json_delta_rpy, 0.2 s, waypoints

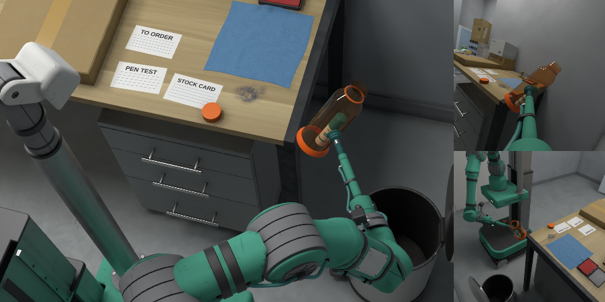R 259 558 856, -53 85 0, 75 47 46, 0. Camera 426 -211 2265, -23 42 -88, 95 29 -11

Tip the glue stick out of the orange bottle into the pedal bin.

{"arm": {"position": {"x": 25.2, "y": -17.6, "z": -32.5}, "rotation": {"roll": -4.6, "pitch": 7.5, "yaw": -0.8}}}
